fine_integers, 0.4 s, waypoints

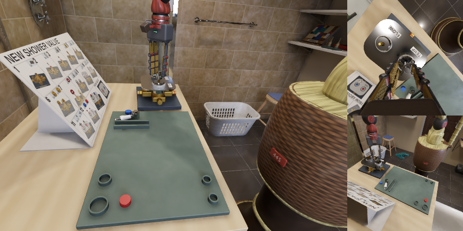R 516 -412 154, 0 0 -100, -69 72 0, 36. Camera 631 310 372, -23 -83 -51, -97 22 8
51595,-41152,15395,11697,-29115,-19,3618

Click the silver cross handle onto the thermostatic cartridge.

51594,-41154,14995,11697,-29116,-18,2857
